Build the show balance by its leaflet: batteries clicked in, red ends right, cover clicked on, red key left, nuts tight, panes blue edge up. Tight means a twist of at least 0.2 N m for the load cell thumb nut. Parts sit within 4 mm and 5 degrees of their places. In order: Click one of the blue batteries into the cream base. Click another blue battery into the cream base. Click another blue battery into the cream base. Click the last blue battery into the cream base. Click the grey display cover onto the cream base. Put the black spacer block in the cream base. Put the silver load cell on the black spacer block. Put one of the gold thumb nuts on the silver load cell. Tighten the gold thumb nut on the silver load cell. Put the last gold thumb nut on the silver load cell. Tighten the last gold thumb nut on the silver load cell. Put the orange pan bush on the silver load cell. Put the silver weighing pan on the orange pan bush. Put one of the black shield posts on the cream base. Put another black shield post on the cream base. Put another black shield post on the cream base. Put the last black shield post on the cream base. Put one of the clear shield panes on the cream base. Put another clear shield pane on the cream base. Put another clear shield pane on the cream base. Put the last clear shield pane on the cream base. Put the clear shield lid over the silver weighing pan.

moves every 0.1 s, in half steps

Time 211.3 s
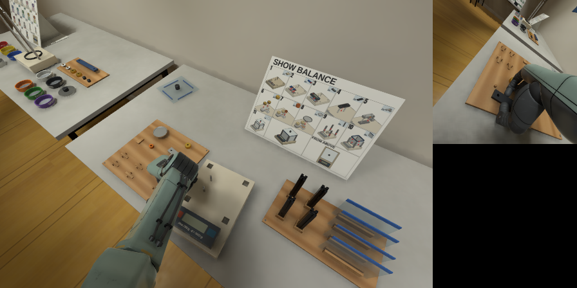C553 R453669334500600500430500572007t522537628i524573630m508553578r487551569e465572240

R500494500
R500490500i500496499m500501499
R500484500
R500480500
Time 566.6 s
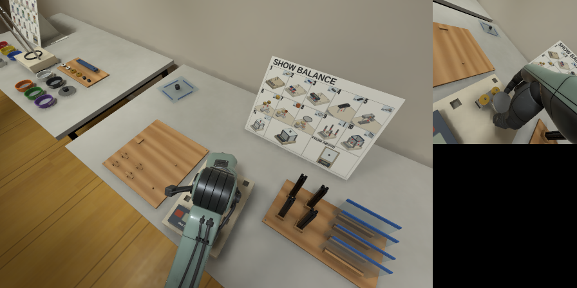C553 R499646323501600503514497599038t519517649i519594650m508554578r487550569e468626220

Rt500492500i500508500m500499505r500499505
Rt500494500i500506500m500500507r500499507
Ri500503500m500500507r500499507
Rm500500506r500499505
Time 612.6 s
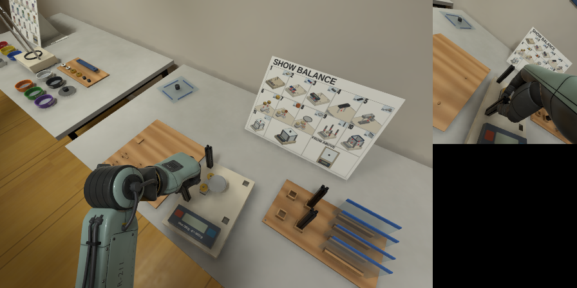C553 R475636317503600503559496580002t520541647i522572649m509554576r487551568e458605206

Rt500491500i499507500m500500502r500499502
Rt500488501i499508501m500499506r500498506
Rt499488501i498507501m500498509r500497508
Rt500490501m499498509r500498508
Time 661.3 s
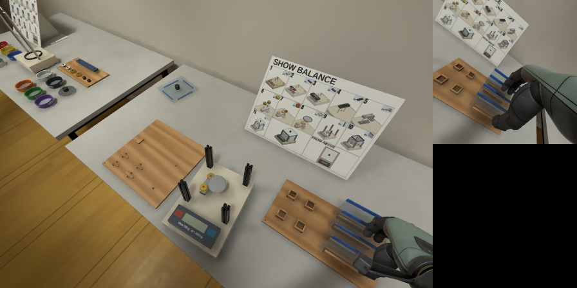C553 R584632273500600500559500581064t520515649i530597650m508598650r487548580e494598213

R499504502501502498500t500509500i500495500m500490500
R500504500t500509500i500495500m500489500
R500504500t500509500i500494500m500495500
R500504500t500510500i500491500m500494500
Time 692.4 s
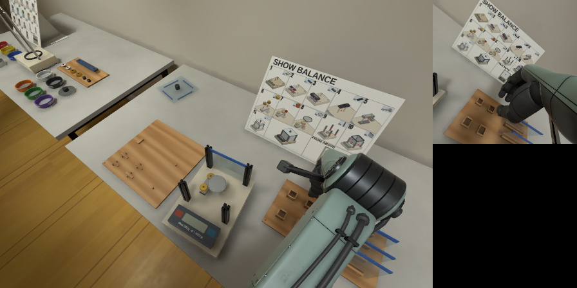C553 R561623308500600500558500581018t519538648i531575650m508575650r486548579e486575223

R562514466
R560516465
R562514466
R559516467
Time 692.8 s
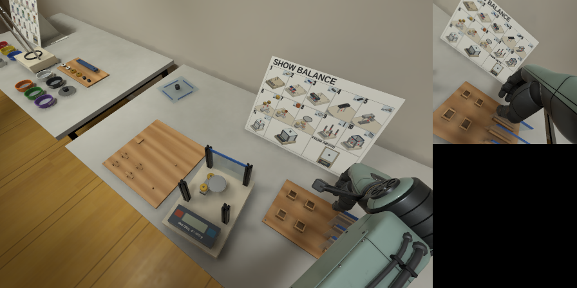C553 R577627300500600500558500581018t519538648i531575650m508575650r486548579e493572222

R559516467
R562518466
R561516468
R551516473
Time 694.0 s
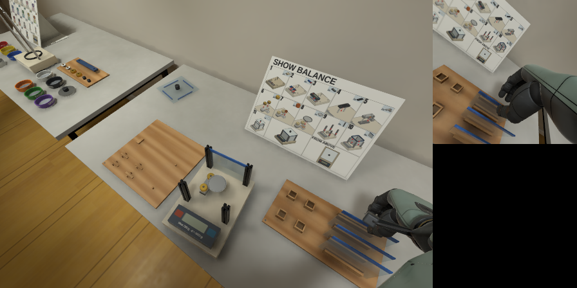C553 R596635289500600500558500581018t519538648i531575650m508575650r486548579e506566223

R502504501
R502508501
R503510499
R501510498
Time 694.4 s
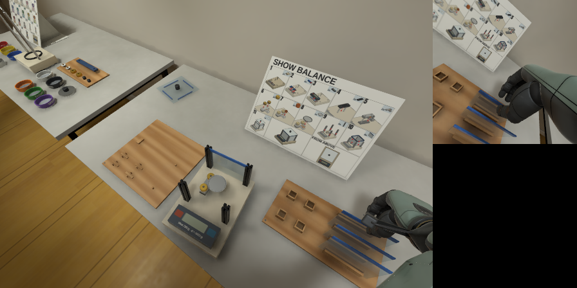C553 R596637289500600500558500581018t519538648i531575650m508575650r486548579e507566223

R500510500500502500500
R500510500
R500510500
R498510499
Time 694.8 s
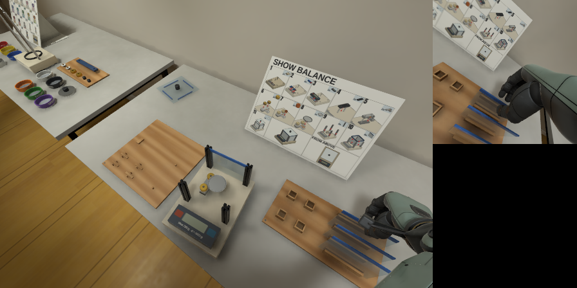C553 R596639289500600500559500581018t519538648i531575650m508575650r486548579e507566223

R498510499
R500510500
R502510501
R499510502
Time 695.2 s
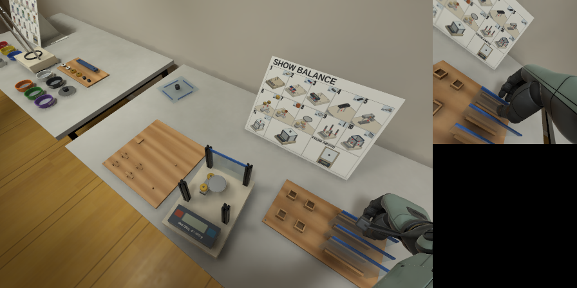C553 R596642289500600500559500581018t519538648i531575650m508575650r486548579e508565223

R499508502
R500506500
hold
R500500500
hold
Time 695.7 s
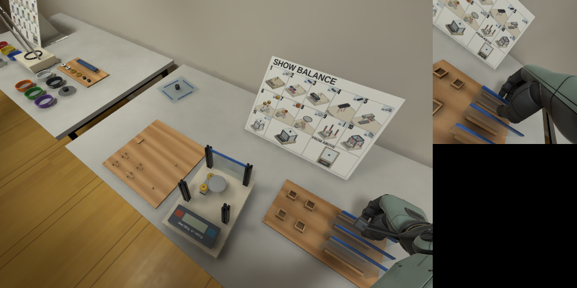C553 R596643289500600500559500581018t519538648i531575650m508575650r486548579e508565223

hold
Rt500502500i500497500m500497500
Rt500503500i500496500m500495500
Ri500496500
Rt500503500i500496500m500495500
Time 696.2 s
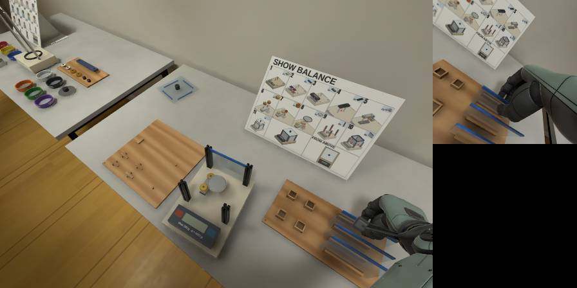C553 R596643289500600500559500581011t520541648i531571650m508570650r486548579e508565223

Ri500496500m500495500
Rt500503500i500495500m500495500
Rt500503501i500495500m500495500
Ri500495500m500496500
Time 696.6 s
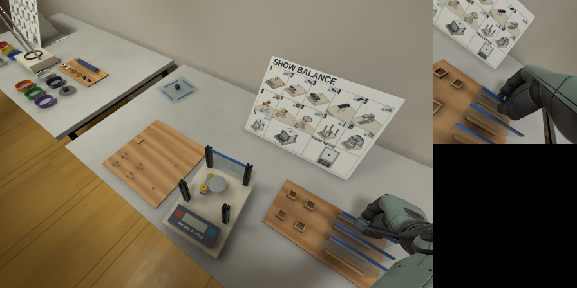C553 R596643289500600500559500581002t520544649i531565650m508564650r486548579e508565223

Rt500504500i500496500
Rt500504498i499499499m500498499
Rt501511496i498496498m500495497r500500497
Rt502518493i498493496m499492495r500500496
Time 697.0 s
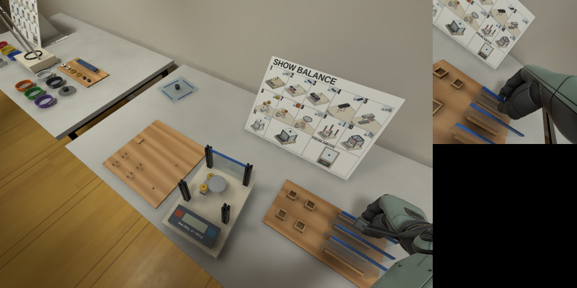C553 R596643289500600500559500581000t520545648i530563650m508563650r486548578e508565223

hold
Rt502518494i498492497m499491496r500500497
Rr500500497
Rt502517494r500500497
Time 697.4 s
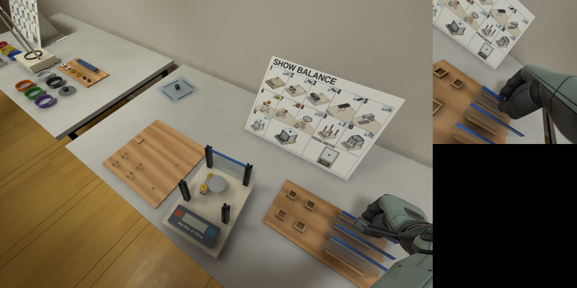C553 R596643289500600500559500581000t520546648i530563649m508563650r486548574e508565223

Ri499492497r500501497
Rr500501497
hold
Rr500501497
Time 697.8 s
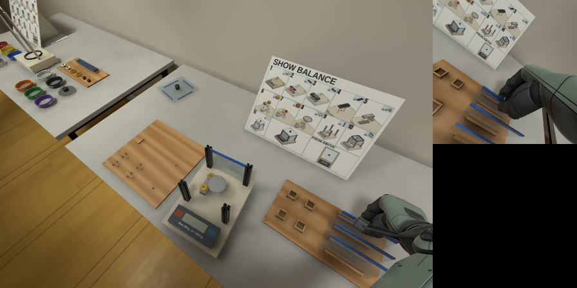C553 R596643289500600500559500581000t520546648i531563649m508563650r486549570e508565223

hold
hold
R500496500m499491495r500502499
R500492500
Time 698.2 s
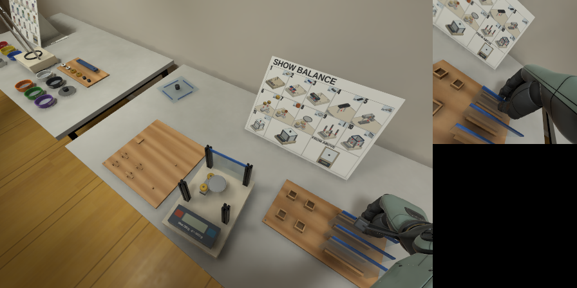C553 R596642289500600500559500581000t520546648i531563649m509563650r486551568e508565223

R500486500
R500482500
R500478500
R498476499
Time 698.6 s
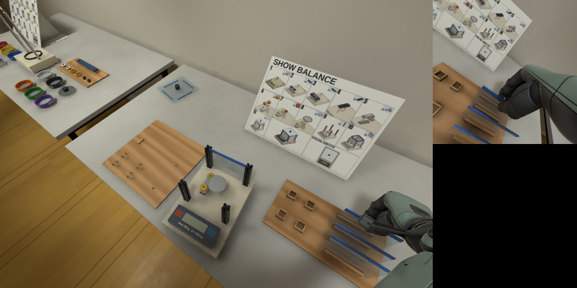C553 R596638289501600500559500581000t520546648i531563649m509563650r486552568e507566223

R498484499
hold
hold
hold
R500490500
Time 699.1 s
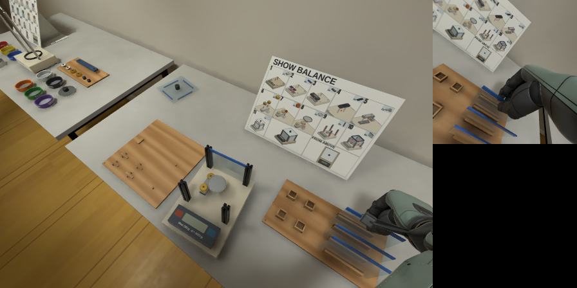C553 R596637289500600500559500581000t520546648i531563649m509563650r486552568e507566223

R500478500
R500466500
R500458500
R502446501
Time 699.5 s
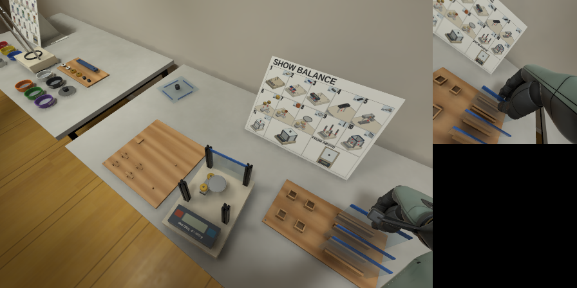C553 R596630289501600500559500581000t520546648i531563649m509563649r486552568e506567222

R502438501
R497436501
R491442504500498500500
R475456510500488500500
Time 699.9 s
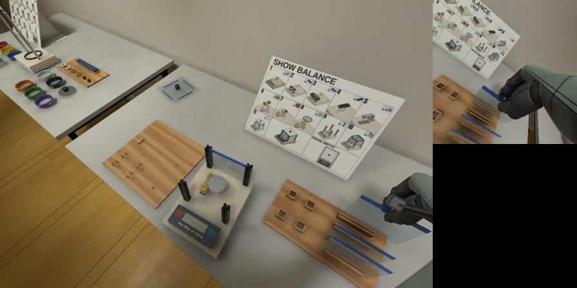C553 R595617290501600500559499581000t520546648i531563649m509563649r486552568e505567222

R459468516499480502500
R448476519499476502500
R441480522502474501500
R440484523502474501500i498493497
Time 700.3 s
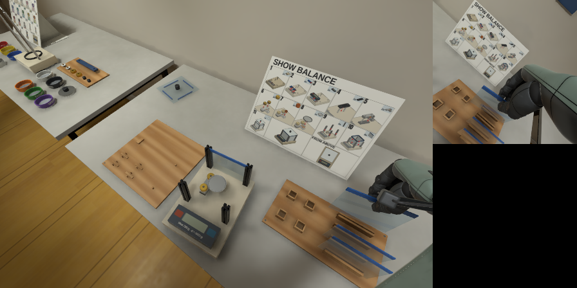C553 R586611293501600500546499589000t520546648i531563649m509563649r486552568e502569222

R441484522502474501500
R439484521502474501500
R441482522502474501500
R440482523502474501500
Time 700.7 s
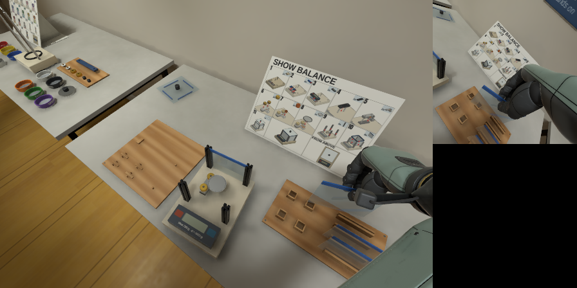C553 R571606299502600502525498597000t520546648i531563649m509562649r486552568e497571222

R440484523500474500500
R440484523500474500500
R440482523501474503500
R438484522501474503500
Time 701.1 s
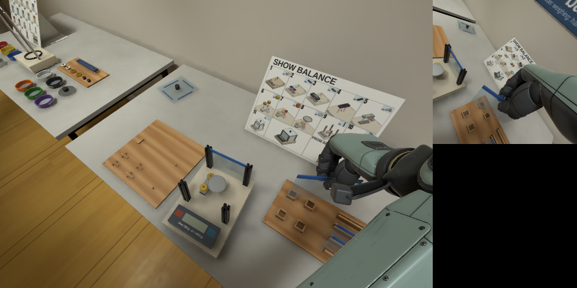C553 R558603304501600503506497600000t520546648i531563649m509562649r486552568e494572223

R441486522502474501500
R438492522502474501500
R437496521502474501500
R438500522502474501500
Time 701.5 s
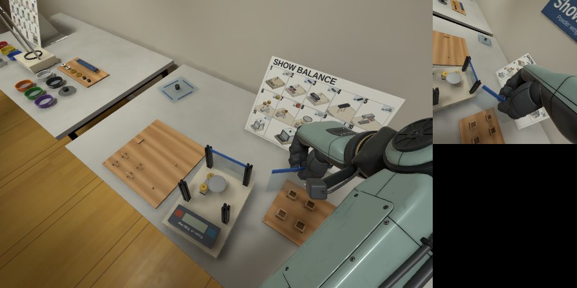C553 R544601309501600504486496599000t520546648i531563649m509562649r486552568e491573225

R440500523502474501500
R440500523502474501500
R437502524500474500500
R437500524502474501500
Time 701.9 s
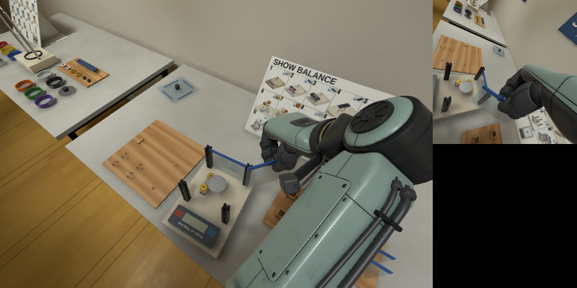C553 R530601314501600505466496594000t520546648i531563649m509562649r486552568e488573227

R437498524502474501500
R440500523502474501500
R440500523502474501500t501517494i499494498
R438500522502474501500
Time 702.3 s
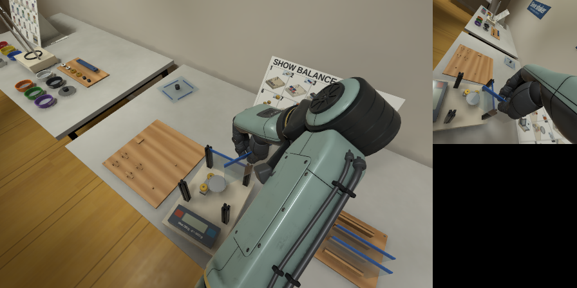C553 R516601319500600506448495585000t520546648i531563649m509562649r486552568e485573230

R438500522500474500500
R438500522500474500500
R438498522502474501500
R438498522502474501500
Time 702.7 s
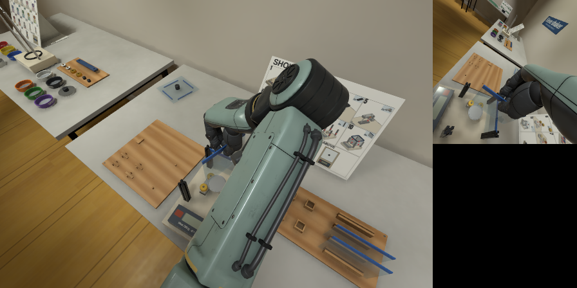C553 R502601324499600506432495573000t520546648i531564650m509562649r486552568e483572234

R438500522502474501500
R438500522502472501500
R440500523502474501500
R449502520502478501500
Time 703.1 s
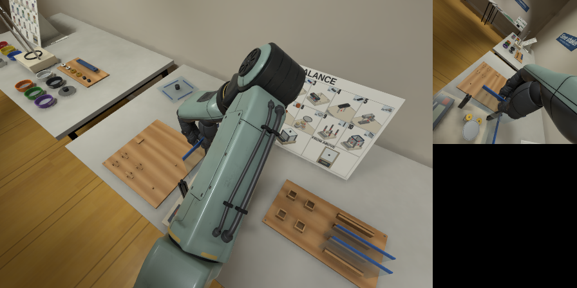C553 R490601329498600507420494559000t520546648i531564650m509562649r486552568e480570239

R461506513502482501500
R479510508500490500500
R492512502
R497508501
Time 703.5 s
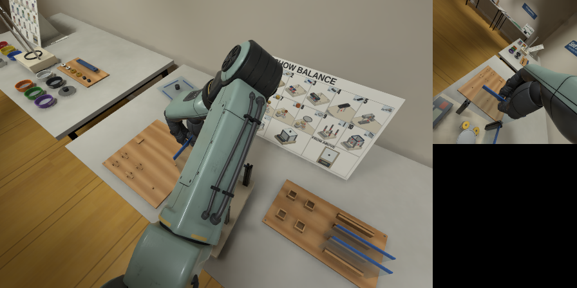C553 R483603332497600506414494550000t520546648i531564650m509562649r486552568e479570242

hold
hold
R500500500502498501500
R498502499502494501500
